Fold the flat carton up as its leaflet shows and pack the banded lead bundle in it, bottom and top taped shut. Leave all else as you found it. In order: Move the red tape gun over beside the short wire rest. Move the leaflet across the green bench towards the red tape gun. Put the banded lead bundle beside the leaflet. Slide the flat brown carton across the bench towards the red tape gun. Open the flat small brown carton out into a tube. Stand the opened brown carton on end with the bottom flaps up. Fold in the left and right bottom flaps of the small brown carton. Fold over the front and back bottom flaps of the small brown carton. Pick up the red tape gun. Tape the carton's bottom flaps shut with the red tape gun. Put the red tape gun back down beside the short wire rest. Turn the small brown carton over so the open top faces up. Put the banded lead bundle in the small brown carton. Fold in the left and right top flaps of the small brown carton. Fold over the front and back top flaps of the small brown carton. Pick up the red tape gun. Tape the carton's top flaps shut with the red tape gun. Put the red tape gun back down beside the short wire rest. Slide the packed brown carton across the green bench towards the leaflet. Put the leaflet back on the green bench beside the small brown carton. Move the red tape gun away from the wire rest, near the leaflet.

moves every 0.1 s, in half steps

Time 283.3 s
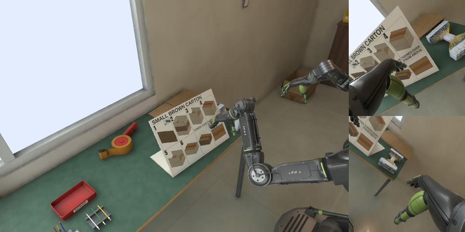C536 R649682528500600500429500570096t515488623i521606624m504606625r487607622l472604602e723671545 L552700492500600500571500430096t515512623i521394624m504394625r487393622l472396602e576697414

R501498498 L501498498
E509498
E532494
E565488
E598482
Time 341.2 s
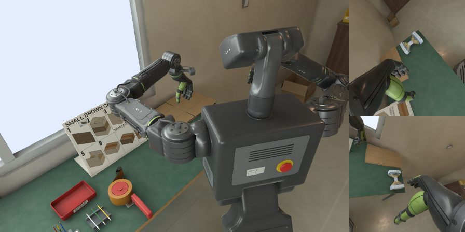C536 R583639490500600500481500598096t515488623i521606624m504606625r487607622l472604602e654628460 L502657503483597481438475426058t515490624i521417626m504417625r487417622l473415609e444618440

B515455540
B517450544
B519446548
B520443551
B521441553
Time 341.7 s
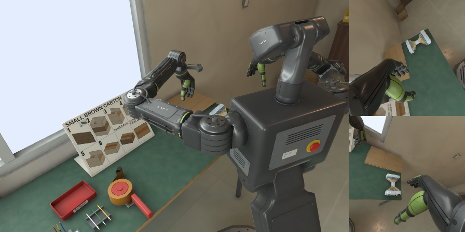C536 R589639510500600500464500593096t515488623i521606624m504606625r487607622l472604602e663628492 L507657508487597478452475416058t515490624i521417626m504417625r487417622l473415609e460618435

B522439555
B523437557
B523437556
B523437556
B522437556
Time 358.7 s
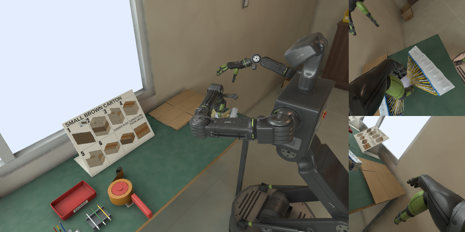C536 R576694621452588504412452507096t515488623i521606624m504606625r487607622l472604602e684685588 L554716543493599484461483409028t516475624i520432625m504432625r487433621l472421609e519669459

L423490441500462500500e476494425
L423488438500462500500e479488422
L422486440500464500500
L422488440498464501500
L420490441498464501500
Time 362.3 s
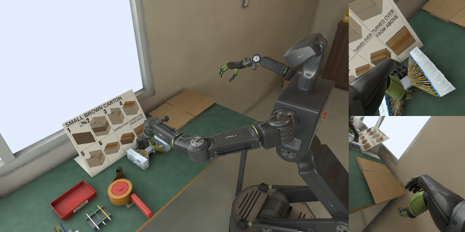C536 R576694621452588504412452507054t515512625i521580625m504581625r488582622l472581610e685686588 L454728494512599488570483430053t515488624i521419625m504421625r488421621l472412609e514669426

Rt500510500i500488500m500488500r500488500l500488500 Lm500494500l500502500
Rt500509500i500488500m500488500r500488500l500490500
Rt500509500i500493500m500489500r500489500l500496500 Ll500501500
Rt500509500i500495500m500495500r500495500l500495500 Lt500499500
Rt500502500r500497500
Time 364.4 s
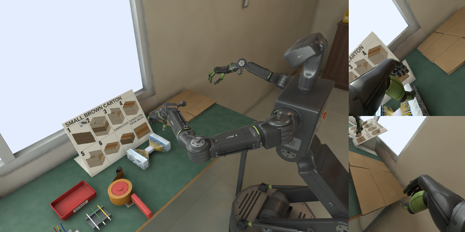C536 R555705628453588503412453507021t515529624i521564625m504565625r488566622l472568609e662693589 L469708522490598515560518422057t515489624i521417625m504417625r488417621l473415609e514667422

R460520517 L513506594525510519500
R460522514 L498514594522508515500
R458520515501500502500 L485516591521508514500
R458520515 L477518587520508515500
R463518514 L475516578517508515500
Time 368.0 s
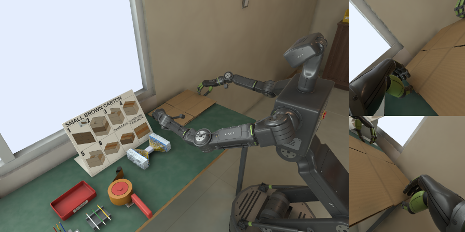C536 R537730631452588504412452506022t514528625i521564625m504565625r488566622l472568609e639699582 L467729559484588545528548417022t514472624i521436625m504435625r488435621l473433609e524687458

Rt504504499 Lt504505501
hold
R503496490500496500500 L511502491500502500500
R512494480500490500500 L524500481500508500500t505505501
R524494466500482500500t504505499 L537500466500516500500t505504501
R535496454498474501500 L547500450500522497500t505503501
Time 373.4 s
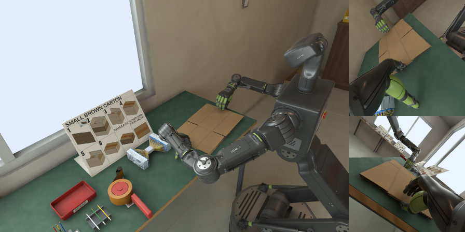C536 R568729582471588463446452431023t515526625i521564625m504565625r488566622l472568609e656705581 L498731489498600498438497421096t515513623i521396625m504396625r488394622l472396602e521681410

Rt500505499 L502502503m500494500
Li500497499
Rt501506499
Li500497498m499493499
Rt501507499 Lr500499500
Li500496498
R499498496t501507499 Li500497499m499492499
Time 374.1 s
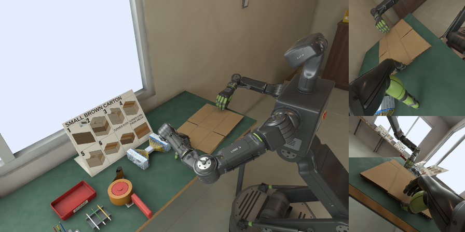C536 R568729582471588463446453431023t515527625i521564625m504565625r488566622l472568609e655705581 L498731489498600498438498421096t515513623i521396625m505396626r487393621l472396602e521681411

R499488496t501507499e504494505 Li500497499
R499476496t501508498 Lm499491498
R499464496
R497456492t501509498 Lm498490498
R490446487 L505502503i500497499
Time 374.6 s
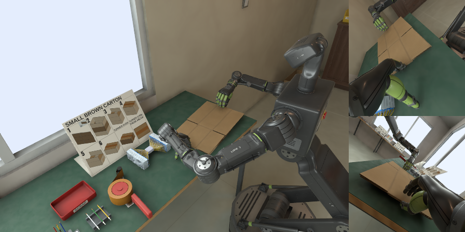C536 R568723582471588463445453431023t515527625i521564625m504565625r488566622l472568609e656702583 L498731489498600498438497421096t515513623i521396625m505396625r487393621l472396602e521681411

R485434481t501510498
R482426471 Lm498489498
R476422463497500502500t501514497 Li500496499r501498500
R471424460491500507500t501518497 Lm498488498
R465428456484498512500t502522496
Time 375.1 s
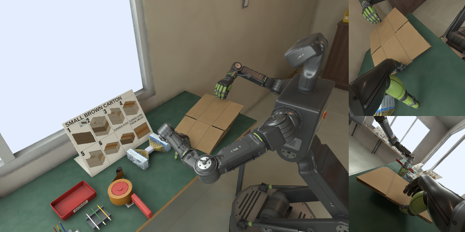C536 R563704577469587462446451432030t514520625i521564625m504565625r488566622l472568609e653698586 L498731489498600498439497421096t515513623i521396625m504397626r487394622l472396602e521681410

R461444447481498515500t503523496 Li500494498m498486497
R458452444480500516500t502514496e473514485
R456464441480500516500t502507498 Li500497499
R453474438481500515500t501500500
R454484439484500512500t500495502 Li501501500r500501500
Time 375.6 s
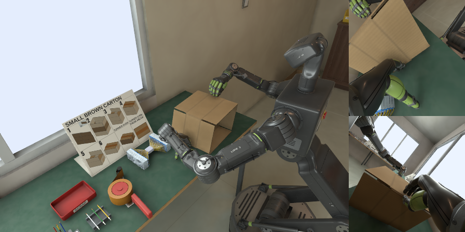C536 R553692563460576449453435440006t516543620i521564625m504565625r488566622l472568609e644702582 L498732489498600498439497421096t515513623i521392623m503391625r488392622l472396602e521681411

R457494442491500507500t500492503 Li500502501
R459502445497500502500t499489503 Li500502501m500494499
R464506452503500498500t499490502 Lm501497499
R467514455511500491500t499491502 Lm501499499
R469520461516500488500t500493501 L503498500m501501500
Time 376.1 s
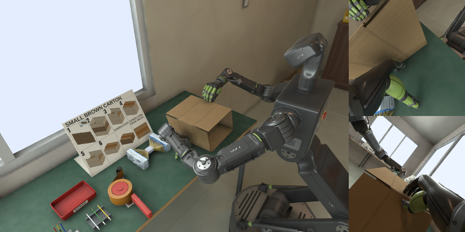C536 R541693548459575448453434441019t515531624i521564625m504565625r488566622l472568609e636704577 L498732489498600498439498421096t515512623i521394624m503387624r488393622l472396602e521681411

R478520472514500489500t500495501 L497494492505502496500m501502500
R489520483513500490500 L492488483513500490500m502503501
R494520489511500491500t500499501 L488484482516500488500m501503501
R495522491511500491500t500502500 L485486478517500486500m500504501
R499528496509500493500m500494499 L479484473520500484500m500504501
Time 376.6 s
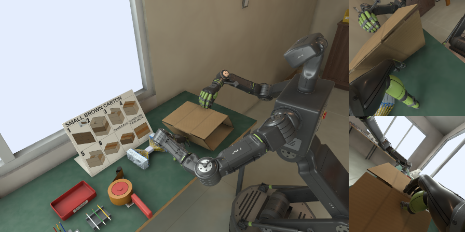C536 R536698542467584457448446434027t515527625i521567626m504570626r488566622l472568609e631701577 L496730486507599509439512422096t515513623i521394624m504391625r488393622l472396602e522682408

R502532499508500494500m500493498 L475482469525500480500
R502524499m500492498 L483484478520500484500m500501500
R503506500 L494488489514500489500e500500500
R513478513494502505500 L503492500514500489500e500502503
R524454527486502511500e523498513 L508496507516500488500
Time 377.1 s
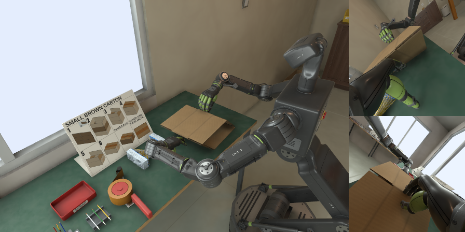C536 R537701543468585459447448433021t515528625i521563625m504564625r488566622l472568609e631702577 L492726482521594527442534426096t515513623i521394624m504394625r488393622l472396602e522683407

R539448546481500518500 L516494518519500485500
R550456560480500516500m500501501 L523488525520500484500
R557470565483500514500m500503501 L529484530522500483500
R557480565487498510500 L532484534520500484500
R552490563491498507500m500502500 L530486532519500485500
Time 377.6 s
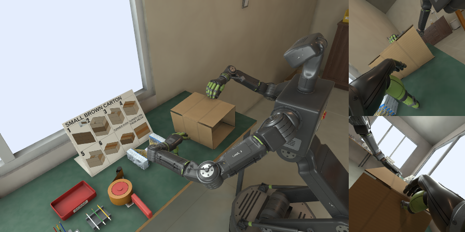C536 R547691556458574447454432442021t515528625i521564625m504563625r488566622l472568609e643703580 L498724488533584543448554434096t515513623i521394624m504394625r488393622l472396602e524688409

R549498558492500506500 L525486529516500488500
R544504552494500505500 L519490521511500491500
R539506546495500504500 L514492514507500492500
R531502536 L509494508500502487500
R526498530 L504494502495506484500
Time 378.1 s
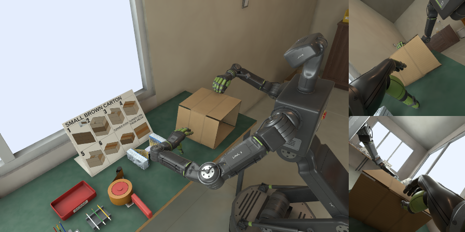C536 R559692571454568443458427447021t515528625i521564625m504565625r488566622l472568609e650703582 L503721495543575551455566440096t515513623i521394624m504394625r488393622l472396602e525692412

R524494527 L503492500491506482500
R526494530 L503492500489506480500
R540496545e520482515 L510494503489502476500
R548498554e524480517 L516496508489500473500
R534498537 L513498507492500483500
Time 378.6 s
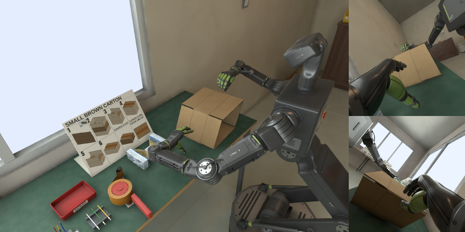C536 R567691581454568443458427447021t515528625i521564625m504565625r488566622l472568609e655700585 L505720495558569543465569436096t515513623i521394624m504394625r488393622l472396602e524693418

L505496503498500494500
R502498499
hold
hold
hold
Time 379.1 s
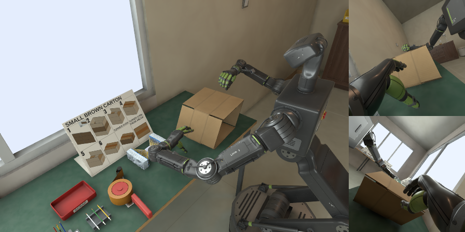C536 R570691584454568443458427447021t515528625i521564625m504565625r488566622l472568609e655700585 L506719496562567542469569435096t515513623i521394624m504394625r488393622l472396602e524693418

R508510501487498490500t500489500i500512500m500512500r500510500l500511500 L505496503495500491500t500485501i500512501m500512500r499512500l500509505
R512522503475498481500t500477500i500524500m500524500r500518500l500522500 L508496507488500482500
R514528504473498478500t500476499i500523500r500524500 L509494508487500477500t500490501i500512500m500511500r500511500
R515526503473496478500i500515500m500515500l501511498 L511494507487500477500t500496500i500504500l500503502
R517524502473496478500l501505498 L512494508487500477500t500497500i500501500m500501500r500504500l500503501
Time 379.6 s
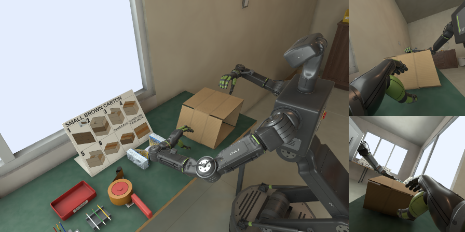C536 R573697585467560427446425462070t515504624i521589626m504589625r487590622l473588610e655701584 L508718498573559535481566428076t515498624i521408625m504407625r488406622l472405607e524694421

R515524503471498480500t500498500 L512494508487498477500t500491501i500502501m500501500
R515526503473498478500 L512494508485498478500t500498500i500502500
R517528502473498478500 L512494508487500477500t500502500i500501500m500502500l500501501
R516528500473498478500 L511494507487500477500m500502500e508514514
R512526499473498478500 L511496507487500477500e511520514
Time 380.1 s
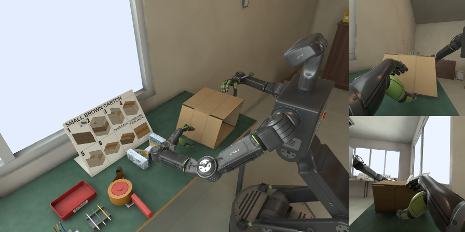C536 R577704585478546414433429479073t515503624i521590626m504591625r487591622l473590609e655703582 L511717500583547530494560420072t515496625i521410626m504408625r487408622l472407608e525696424

R506524495474498477500 L511496507488498479500
R504524492476500476500 L513496507488498479500
R500524487476502476500 L513496507489496476500
R496522485476504476500e509508493 L513496507489494476500l500499500e516524498
R493522485477504475500 L512498506490492477500e522530495
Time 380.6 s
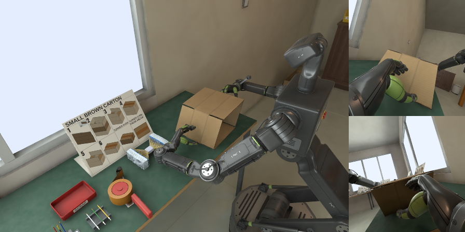C536 R577711582487527405417445496073t515503624i521590626m504591625r487591622l473590609e656706580 L514716502591530528511550414073t515497625i521410626m504409625r487408622l472407608e528701424

R492522483479502476500 L512500506493490478500e524530491
R481524466481502479500 L514502504494490477500e527532489
R470524452485502484500 L515500506494490479500e528530488
R470512455493502491500 L517500512496492488500
R477502467 L521500519
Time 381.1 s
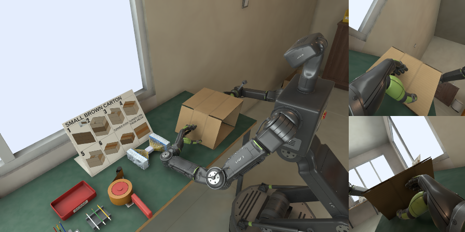C536 R571715573488516402409458504072t515503624i521590626m504591625r487591622l473590609e657711576 L518716505592516535525542413073t515497625i521410626m504409625r487408622l472408608e534708421

R483498475500500500500 L520498522
R485498478i500502499 L517498522
R489498483i500506499 L516500513500502500500
Ri500510499 L513504507r498495501
Ri500512499m500504500 Lr497494501
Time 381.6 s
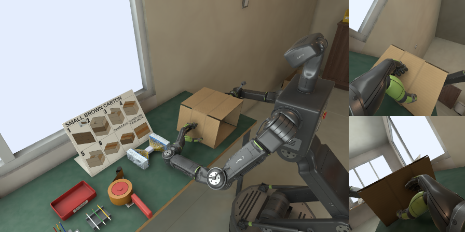C536 R569715570488515402409458505068t515503624i521583625m504588625r487591622l473590609e657712575 L519715508592516537527543414072t515497625i521410626m505411625r489414621l472408608e535709421

Ri500513499 Lm499498500r497493501
Ri499514499m500505501 Lr496491501
Ri499515499 Lm499497501
R497496490i499515499m500504501 L515502506m499497501r496490501
R494466489498498494500i499515498 L516478508493506495500r495489501
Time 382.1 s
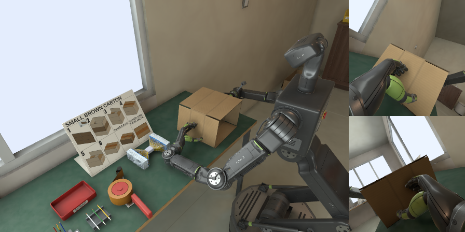C536 R569715570487515402410458505071t515503624i521587626m504591625r487591622l473590609e657712575 L519714508591516537527543414073t515497625i521410626m504410625r489413621l472408608e535709421

R493432488494498489500i499515498 L517450509490506487500r495488500
R494428487486496483500m500504501 L516436508485506481500m500496501
R495442484479496473500 L517444505480506475500m501495501r498489499
R494454482476496470500 L515452503478506469500i501497500m501494501r499489499e498496488
R494460482475494469500 L515458503477506467500i501496500
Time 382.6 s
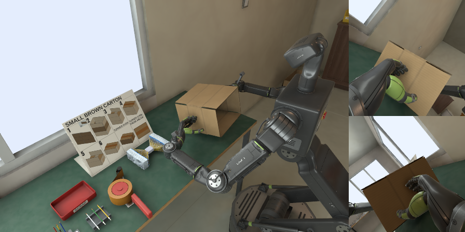C536 R568699570487503401404476512073t515503624i521592625m504590625r488590622l473590609e662709578 L519701508593503535534523409071t515497625i520412626m503412625r485410622l472408608e534706415

R494464482475494469500e511480517 L514460504478506469500i501496500m501493501r500489499
R492464483475494469500 L512462506478506469500i501496500
R493468485475494469500m500505501 L512466506478506469500i501495500m501493501r501489499e498496497
R493472485474494470500i500510499r500502499 L513470507478506469500m501493501r501490499
R493476485474494470500 L512474508478506469500i501496499
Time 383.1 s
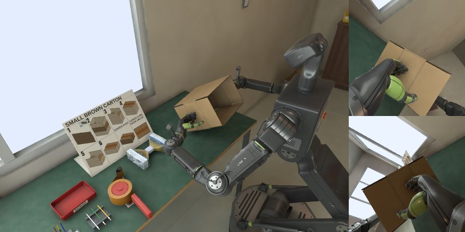C536 R567690571485484402401508514073t515503624i521592625m504590625r488591622l473590609e666703582 L519692507591484537537492407072t515497625i521410626m504410625r486408622l472408608e533703410

R492480483474494470500i500509499 L511478507478506469500i501496499m500493500r501491499
R491484482474494470500e495496504 L511482507480506468500r501493499
R489490483475494471500m499505501e493502501 L509486508480506468500e500500503
R489492486475494471500i501508498r500501501 L510486510480506468500i500496500r501494499e503508508
R489492486474492470500 L510488510480506468500m500494501r501495499
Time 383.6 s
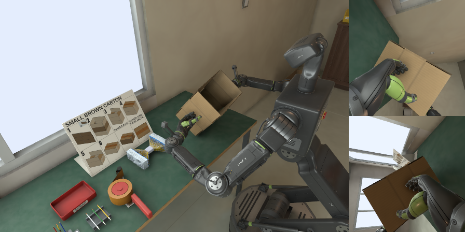C536 R565687571478467408408538509073t515503624i521592626m504590625r488591621l473590609e669701584 L517688508584467543530462413073t515497625i522409625m504409625r487406621l472408608e533701407

R490492485472492471500 L510490510480506468500
R489494486472494471500m499506502 L507490509480504468500r502496500
R488496484473496473500i501507499r499502500 L507492509480504468500
R488498484473496473500 L507496509480504468500
R489502486472494471500 L507502512481504466500m499493502r501496500
